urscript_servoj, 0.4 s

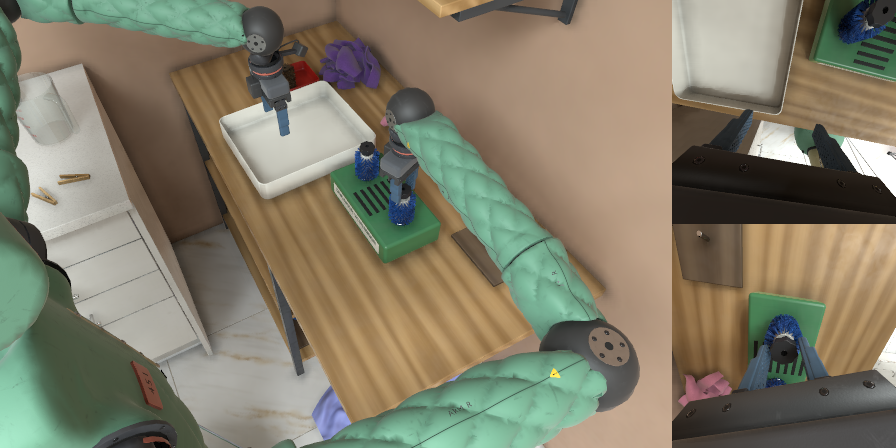R joints 82 22 -83 97 -97 95 -22, 767 62 164, 0 0 -100, -99 -11 0, 40. L joints 123 63 -124 118 101 -80 34, 671 360 242, 1 0 -100, -27 -96 0, 84. Torso joints 654. Camera 191 -406 974, 40 48 -78, 74 -67 -4
servoj([1.4347, 0.3812, -1.4406, 1.6848, -1.6999, 1.6555, -0.3875]) # right
rq_move(162) # right
servoj([2.1480, 1.0974, -2.1595, 2.0580, 1.7542, -1.3894, 0.5971]) # left
rq_move(61) # left
set_torso([0.654])

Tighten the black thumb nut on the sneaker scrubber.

servoj([1.4356, 0.3812, -1.4410, 1.6847, -1.6979, 1.6582, -0.3876]) # right
rq_move(176) # right
